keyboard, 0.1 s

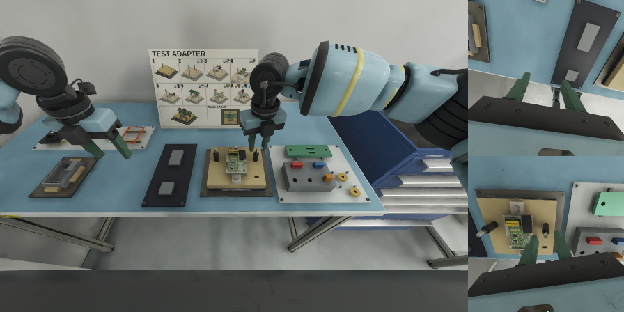R 74 349 334, 0 100 -1, 97 0 26, 32. L -314 305 265, 0 100 0, 100 0 1, 62. Base. Head 0 50. Camera 1308, 0 77 64, 100 0 0

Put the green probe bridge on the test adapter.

R> d8 r5 w3 e5 z32
